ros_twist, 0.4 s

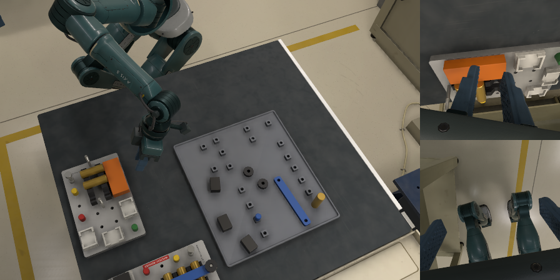R 415 -29 229, 0 0 -100, 0 -100 0, 110. L 330 580 104, 42 -4 -91, 50 84 19, 26. Base. Camera 516 1039 1034, -35 -37 -86, -77 63 4

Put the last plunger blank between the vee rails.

right_twist: {linear: {x: 0.000, y: 0.000, z: 0.000}, angular: {x: 0.00, y: 0.00, z: 0.00}}
right_gripper: {position: 0.110}
left_twist: {linear: {x: -0.132, y: 0.118, z: 0.001}, angular: {x: 0.45, y: 0.30, z: -0.35}}
left_gripper: {position: 0.026}
cmd_vel: {linear: {x: 0.000, y: 0.000}, angular: {z: 0.000}}
